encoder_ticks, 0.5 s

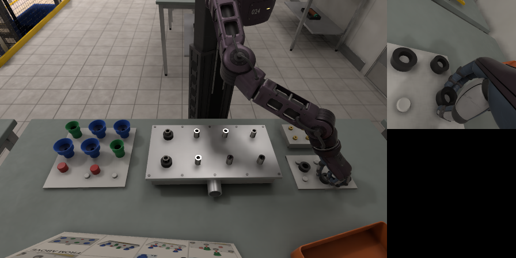R joints 59 26 -70 54 59 -42 9, 650 -144 22, 0 0 -100, 94 34 0, 28, tips 12 19 105, 19 59 106, 6 60 106, -8 33 56, -17 32 50. Torso joints 743. Base. Camera 706 -670 583, -56 38 -74, 53 85 3
2722,2348,1253,2668,2719,1573,2151,28,12,19,105,19,59,106,6,60,106,-8,33,56,-17,32,50,743,0,0,2048

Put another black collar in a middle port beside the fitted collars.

2730,2361,1255,2697,2715,1554,2165,24,12,22,104,21,59,105,5,59,105,-8,33,56,-17,32,50,743,0,0,2048
